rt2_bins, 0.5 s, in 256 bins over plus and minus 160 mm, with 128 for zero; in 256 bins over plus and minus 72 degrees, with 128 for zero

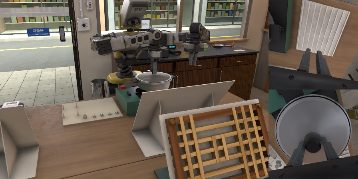R 329 53 198, 0 0 -100, -98 18 0, 43. L 341 306 226, 0 0 -100, 1 100 0, 16. Base. Camera 1477 -443 564, -89 29 -36, 31 95 -1

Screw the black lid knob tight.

0 128 128 128 128 128 128 255 128 128 128 128 128 128 218 128 128 128
